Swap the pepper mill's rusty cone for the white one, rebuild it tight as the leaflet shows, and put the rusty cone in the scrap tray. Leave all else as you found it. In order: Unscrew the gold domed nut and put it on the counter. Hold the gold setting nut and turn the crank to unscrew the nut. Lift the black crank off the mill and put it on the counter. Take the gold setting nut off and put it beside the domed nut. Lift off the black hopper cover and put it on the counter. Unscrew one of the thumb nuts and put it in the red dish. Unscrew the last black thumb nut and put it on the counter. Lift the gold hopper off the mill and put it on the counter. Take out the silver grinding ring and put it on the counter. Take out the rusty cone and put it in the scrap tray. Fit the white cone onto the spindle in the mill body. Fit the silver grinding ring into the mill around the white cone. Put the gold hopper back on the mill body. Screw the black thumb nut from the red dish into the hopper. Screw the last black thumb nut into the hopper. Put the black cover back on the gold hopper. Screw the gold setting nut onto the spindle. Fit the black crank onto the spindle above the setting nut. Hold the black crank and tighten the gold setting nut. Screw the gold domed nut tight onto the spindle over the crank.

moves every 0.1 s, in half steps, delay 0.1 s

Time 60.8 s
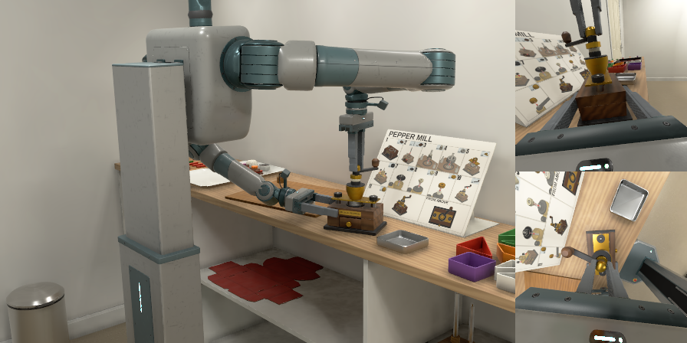C513 R572606710500600500436499423024e607526633 L563638714587509452452500412100e441594790

R497498499502498499500
R497498499502486499500e501492502
R497498499502472499500
R497498499502462499500
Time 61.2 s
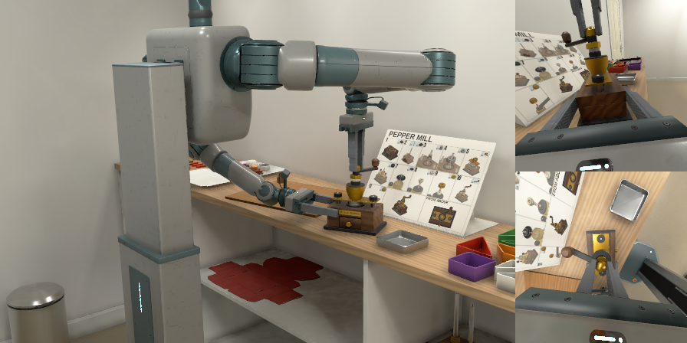C513 R572606710500600500437500422024e607525633 L563638714587509452452500412100e442594790

R497498499500458500500
R499498498500456500500
R499498498500456500500
R499498498500456500500
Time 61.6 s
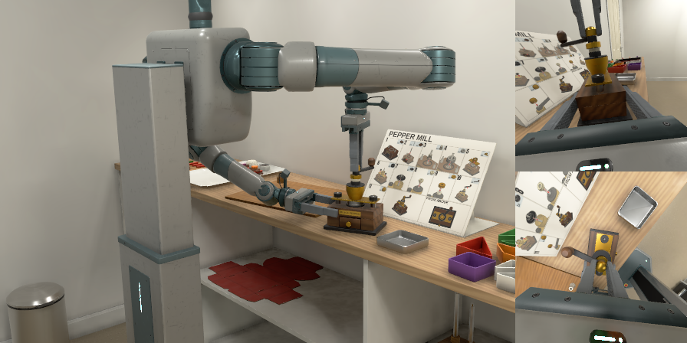C513 R572606710500600500455500411024e607524634 L563638714587509452452500412100e441595790

R497498499502456499500
R497498499501454497500
R497498499501454497500
R497498499500454500500e500490504
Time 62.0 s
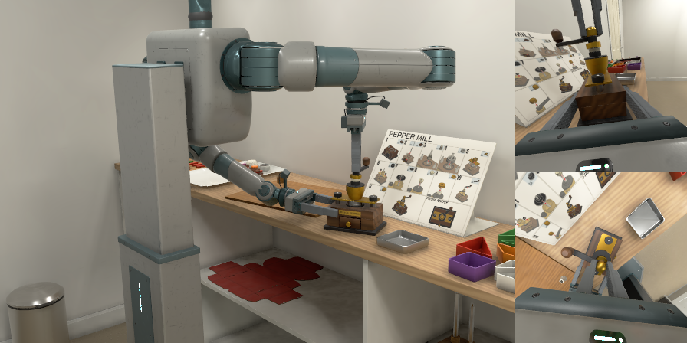C513 R572606710500600500478500402024e607524633 L563638714587509452452500412100e441594790

R497498499500458500500 Le506494499
R497498499500470500500
hold
hold
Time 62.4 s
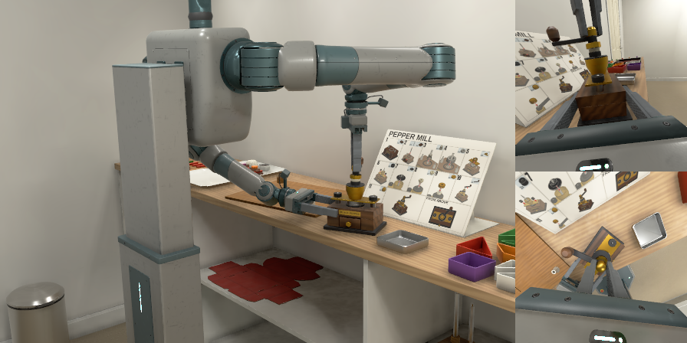C513 R572606710500600500501500400024e607522634 L563638714587509452452500412100e442594790

R499498498
hold
hold
L500496500499498498514
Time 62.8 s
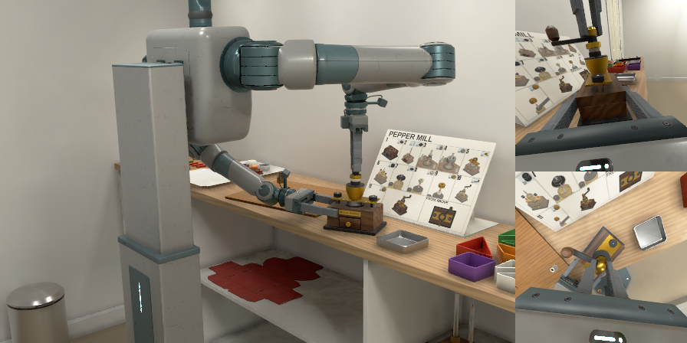C513 R572606710500600500504500400024e607522634 L563638714587509452452500413100e442593790

hold
L500496500500498500518
hold
L495496498500500500500
